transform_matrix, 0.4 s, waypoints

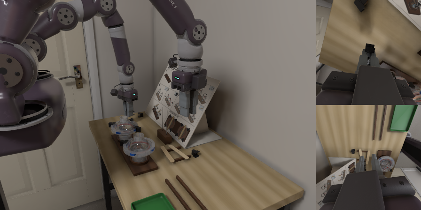R 485 -174 232, 1 0 -100, -96 -27 0, 20. L 424 272 63, 1 0 -100, 41 -91 0, 11. Base. Camera 161 -704 483, 37 86 -35, 92 -40 -1
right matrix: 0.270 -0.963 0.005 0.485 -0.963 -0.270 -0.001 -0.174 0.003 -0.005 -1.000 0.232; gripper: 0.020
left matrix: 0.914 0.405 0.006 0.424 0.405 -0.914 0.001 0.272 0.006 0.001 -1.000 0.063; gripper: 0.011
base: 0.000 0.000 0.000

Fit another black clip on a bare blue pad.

right matrix: 0.272 -0.962 0.003 0.485 -0.962 -0.272 0.000 -0.175 0.001 -0.003 -1.000 0.232
left matrix: 0.861 0.508 0.001 0.370 0.508 -0.861 0.002 0.216 0.002 -0.001 -1.000 0.112; gripper: 0.000
